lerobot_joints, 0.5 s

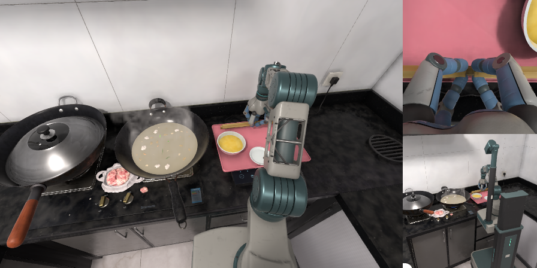R joints 10 -3 38 82 -1 60 -62, 677 -86 108, 0 0 -100, 57 82 0, 17, tips 0 -17 156, 17 0 156, 0 19 157, -18 0 157. Torso joints 595. Base. Head 2 49. Camera 18 165 756, 66 2 -75, 3 -100 0
{"j1.pos": 10.3, "j2.pos": -3.1, "j3.pos": 38.2, "j4.pos": 81.9, "j5.pos": -0.5, "j6.pos": 59.9, "j7.pos": -62.1, "grip.pos": 11, "thumb_x.pos": 0.0, "thumb_y.pos": -17.3, "thumb_z.pos": 156.3, "index_x.pos": 17.0, "index_y.pos": 0.0, "index_z.pos": 156.4, "middle_x.pos": 0.0, "middle_y.pos": 18.6, "middle_z.pos": 156.6, "ring_x.pos": -18.0, "ring_y.pos": 0.0, "ring_z.pos": 156.9, "t1.pos": 594.8, "forward.pos": 0.0, "left.pos": 0.0, "turn_left.pos": 0.0, "pan.pos": 1.7, "tilt.pos": 48.6}

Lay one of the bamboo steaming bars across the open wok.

{"j1.pos": 8.8, "j2.pos": -4.1, "j3.pos": 30.7, "j4.pos": 80.5, "j5.pos": -0.7, "j6.pos": 68.7, "j7.pos": -61.3, "grip.pos": 1, "thumb_x.pos": 0.0, "thumb_y.pos": -3.7, "thumb_z.pos": 149.3, "index_x.pos": -3.4, "index_y.pos": 0.0, "index_z.pos": 144.4, "middle_x.pos": 0.0, "middle_y.pos": -1.8, "middle_z.pos": 145.5, "ring_x.pos": 4.5, "ring_y.pos": 0.0, "ring_z.pos": 144.6, "t1.pos": 594.7, "forward.pos": 0.0, "left.pos": 0.0, "turn_left.pos": 0.0, "pan.pos": 1.8, "tilt.pos": 48.6}
